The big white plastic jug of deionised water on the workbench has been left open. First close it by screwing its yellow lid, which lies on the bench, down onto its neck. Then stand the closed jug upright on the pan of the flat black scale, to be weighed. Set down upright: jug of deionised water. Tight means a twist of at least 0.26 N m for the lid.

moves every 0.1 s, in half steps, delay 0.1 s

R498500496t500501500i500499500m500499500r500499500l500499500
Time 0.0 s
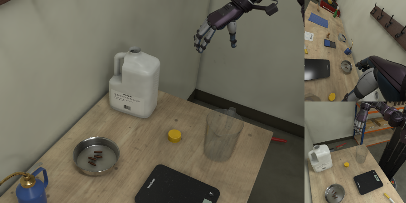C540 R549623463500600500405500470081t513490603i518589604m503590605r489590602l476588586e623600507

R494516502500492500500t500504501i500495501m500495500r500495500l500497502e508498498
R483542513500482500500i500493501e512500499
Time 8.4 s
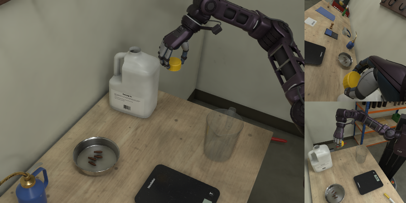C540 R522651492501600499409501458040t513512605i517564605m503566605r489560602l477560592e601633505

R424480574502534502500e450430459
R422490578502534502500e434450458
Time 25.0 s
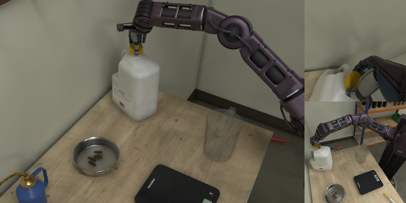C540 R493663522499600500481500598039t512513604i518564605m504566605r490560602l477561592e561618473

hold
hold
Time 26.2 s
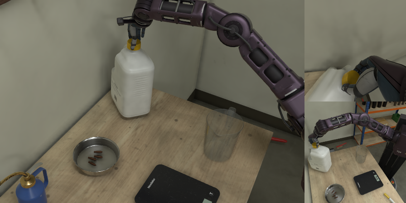C540 R492655522500600499473501596038t522515604i517566605m502565605r489558602l477561592e563615473

R506456496t494531490r500497500
hold
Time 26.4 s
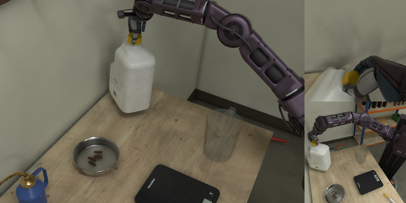C540 R492651522500600499473501596038t519515605i517566605m502565606r489558602l477561592e562615472

Rt495531490m502489497r500499500
hold
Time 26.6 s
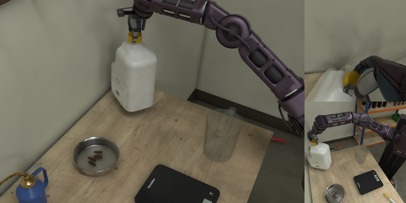C540 R492651522500600499473501596038t517514605i517565605m502566606r489558602l477561592e562615472

R508488492
R509488490500498500500
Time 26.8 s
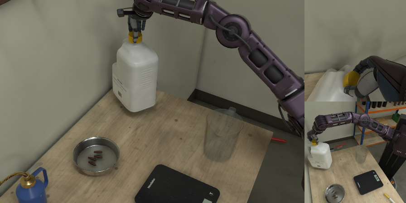C540 R492651522500600499473501596039t515514605i517565605m503566606r489560602l477561592e562615472

R511488489500496500500t498532489r501496499
R511488483500492500500
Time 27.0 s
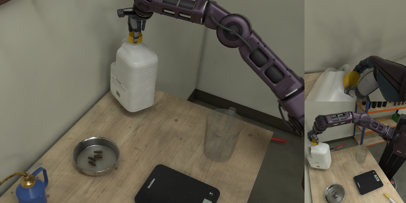C540 R492651522500600499472501596039t515514605i517565605m503566606r489560602l477561592e563614472

R515488477502490500500
R518488469500486502500i500481496
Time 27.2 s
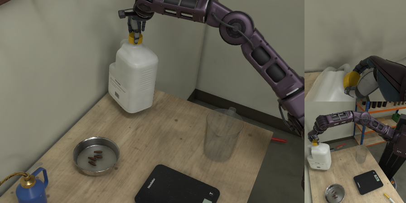C540 R493651520500600500468500595039t513514605i517565605m503566606r489560602l477561592e566611472

R520490463500482502500
R522490457500478500500e543476518
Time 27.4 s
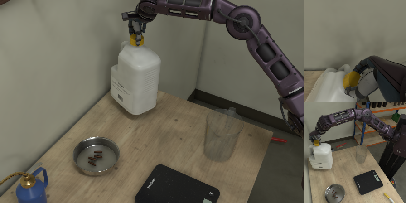C540 R494651516500600500462500593039t513514605i518565605m503566606r489560602l477561592e570607473

R523490449500474500500e547482527
R523488443498470500500e550490533
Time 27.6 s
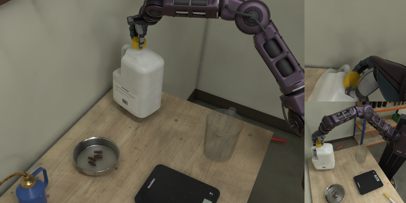C540 R496652511500600500454500589039t512514605i518564605m503566606r489560602l477561592e575605476

R523488439498466500500e548498537
R525486437500464500500
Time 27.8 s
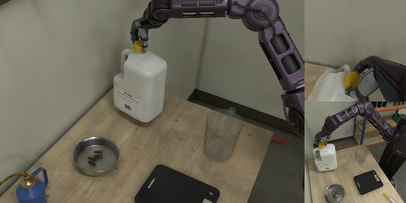C540 R498652505500600500443500582039t512514605i518564605m503566606r489560602l477561592e581604479

R526488435500466500500e540502530
R526488433500466500500e536510534
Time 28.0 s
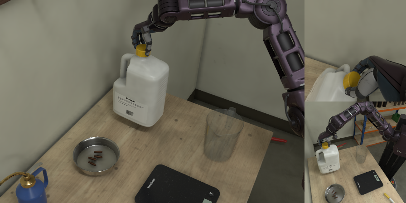C540 R500651499500600500433500574039t512514605i518564605m503566606r489560602l477561592e586604482

R528490435498464500500e533510528
R527490437498464500500e529506518
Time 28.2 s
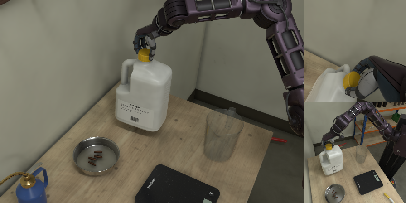C540 R503652492500600500423500564039t512514605i518564605m503566606r489560602l477561592e590605485

R525488437500464500500e525504515
R525488437500464500500e523506515
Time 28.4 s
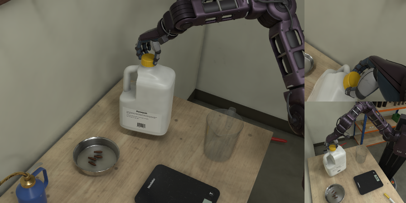C540 R505651485500600500415500553039t512514605i518564605m503566606r489560602l477561592e593605487

R526490435498464500500e519508515
R526492435498466498500e515508513
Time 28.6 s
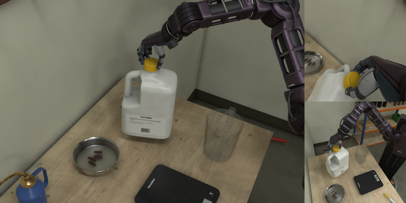C540 R507652479500600500409500541039t512514605i518564605m503566606r489560602l477561592e595606488

R526490435500466500500e511508511
R526488435500464500500t502532489i499483496r501494498e509510511
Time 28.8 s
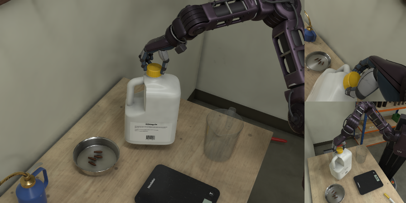C540 R510652472500600500404500529039t512514605i518564605m503566606r489560603l477561592e596606489

R526486435500464500500e505510510
R523488437498466500500e501510510
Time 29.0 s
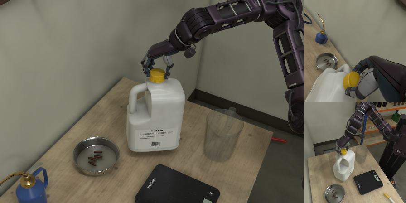C540 R512651465500600500401500516039t513513605i518564605m503566606r489560602l477561592e597607490

R523490437498466500500e499512510
R526490435500464500500m500488496r501496499e498512508
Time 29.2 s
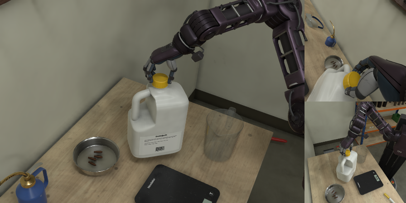C540 R514651459500600500400500503039t513514605i518564605m503566606r489560602l477561592e597608491

R525490437500464500500e494510506
R526490435500464500500e492508504
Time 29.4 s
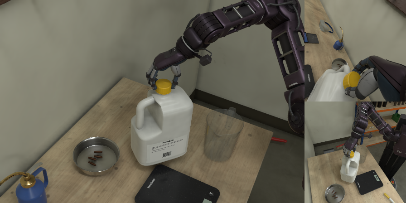C540 R517651452500600500401500490039t513513605i518564605m503566606r489560602l477561592e597609492

R524492435500466500500e488508503
R523492437498466500500e486508501
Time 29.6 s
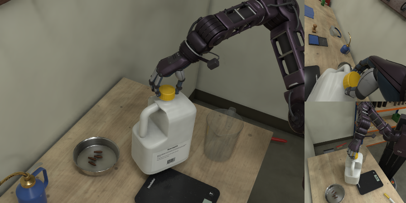C540 R519651445500600500403500477039t513514605i518564605m503566606r489560602l477561592e595610492

R525490439498464498500e486506499
R525488439500464500500e484504497
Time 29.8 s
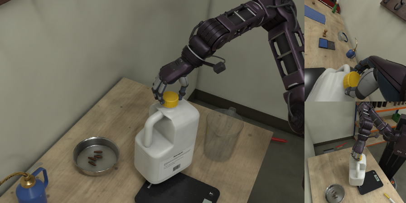C540 R521652439500600500407500464039t513514605i518564605m503566606r489560602l477561592e594610492

R525490439500466500500e482502495
R521490445500470500500e482500493
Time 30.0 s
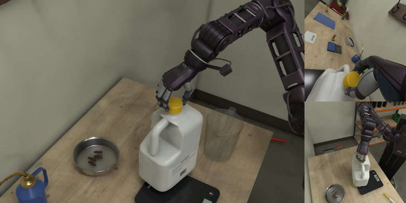C540 R523651433500600500412500452039t513514605i518564605m503566606r489560602l477561592e592610491

R519490449500472500500e482500493
R518494457498476500500e484500493
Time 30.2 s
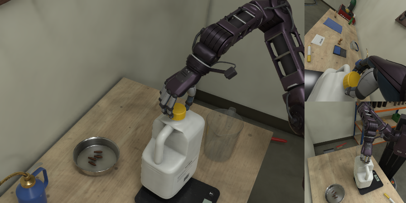C540 R525651427500600500418500443039t513514605i518564605m503566606r489560602l477561592e590610490

R518498463498480500500
R514504471500484500500
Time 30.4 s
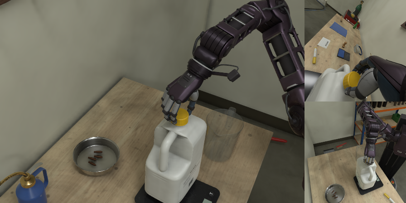C540 R527652423501600500422500437039t513514605i518564605m503566606r489560602l477561592e588610489

R511508477500488500500
R509512482500492500500
